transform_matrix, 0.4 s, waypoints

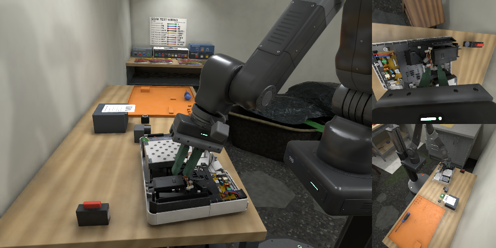R 538 107 78, 34 5 -94, 92 16 34, 17. Camera 567 522 379, -7 -91 -41, -100 6 5
matrix: -0.171 0.925 0.340 0.538 0.985 0.164 0.049 0.107 -0.010 0.343 -0.939 0.078; gripper: 0.017

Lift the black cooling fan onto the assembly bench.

matrix: -0.050 0.945 0.323 0.532 0.999 0.043 0.029 0.107 0.014 0.324 -0.946 0.103; gripper: 0.023
